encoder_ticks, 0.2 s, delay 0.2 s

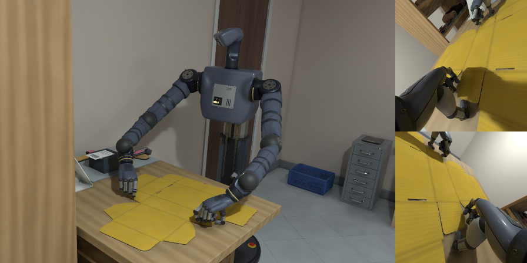R joints 47 22 -45 56 71 -47 -39, 677 -137 1, 10 10 -99, 67 73 14, 29, tips 15 16 107, 16 77 107, 6 43 75, -10 40 66, -22 39 60. L joints 50 19 -27 37 74 -59 -67, 694 226 1, 9 -11 -99, -60 78 -14, 29, tips 15 -16 107, 16 -78 108, 6 -43 74, -10 -40 66, -22 -39 59. Torso joints 724. Base. Camera 1723 668 661, -86 -43 -27, -46 88 7
2578,2295,1533,2680,2858,1518,1599,29,15,16,107,16,77,107,6,43,75,-10,40,66,-22,39,60,2614,2268,1744,2474,2887,1378,1284,29,15,-16,107,16,-78,108,6,-43,74,-10,-40,66,-22,-39,59,724,0,0,2048

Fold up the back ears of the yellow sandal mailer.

2580,2285,1529,2675,2850,1521,1606,29,16,16,107,15,78,107,6,43,75,-10,40,66,-21,39,59,2607,2263,1740,2486,2880,1384,1299,29,15,-16,107,16,-78,108,6,-43,75,-10,-40,66,-21,-39,60,723,0,0,2048
